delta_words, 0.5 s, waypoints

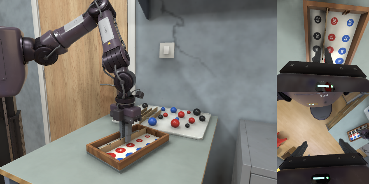R -493 -134 546, 0 100 0, 90 0 44, 110. L -44 305 641, 0 100 0, 75 0 -66, 12. Base. Camera 336, 0 21 98, 100 -1 0

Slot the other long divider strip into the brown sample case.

R right 0 tipaway 0 L right 4 up 33 away 8 ccw 1 B500500500
